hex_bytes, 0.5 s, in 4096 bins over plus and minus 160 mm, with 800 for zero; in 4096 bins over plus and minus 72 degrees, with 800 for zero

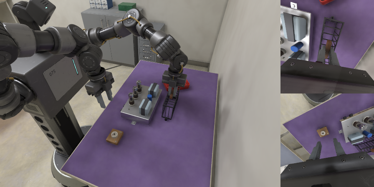R -159 496 501, 10 99 -6, 50 0 86, 40. L 151 587 644, 0 100 0, 93 0 -37, 14. Camera 700, -2 67 74, 100 3 0

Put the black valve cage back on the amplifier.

800800800800800800A307F37F76E5800800800FFF
